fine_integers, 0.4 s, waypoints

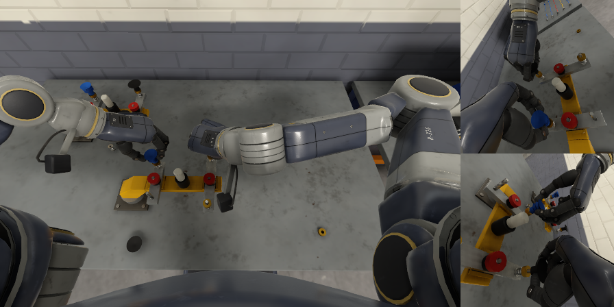R 363 51 152, 41 -7 -91, 33 94 8, 5, tips 18 32 106, 19 59 108, 6 45 63, -10 42 56, -22 42 51. L 336 193 173, 0 -1 -100, -34 94 -1, 23, tips 15 -26 124, 23 -64 125, 6 -64 125, -10 -43 56, -22 -42 50. Base. Head 0 60. Camera 100 1 593, 50 0 -87, 0 -100 0
36343,5107,15220,4728,26732,74,455,1814,3219,10618,1863,5887,10823,647,4461,6267,-1049,4249,5574,-2188,4151,5118,33566,19280,17337,5414,-30914,133,2269,1504,-2635,12423,2315,-6375,12531,607,-6435,12475,-975,-4264,5559,-2205,-4169,5046,0,0,0,1,10484

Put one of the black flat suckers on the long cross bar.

36261,5102,14751,4730,26733,68,0,1849,3462,10477,1953,5318,10546,648,4463,6260,-1026,4241,5551,-2145,4148,5129,33555,19315,17341,5415,-30913,122,753,1689,-4295,11989,2171,-5371,12226,595,-5828,12265,-984,-4282,5536,-2173,-4171,5045,4,-2,0,5,10481
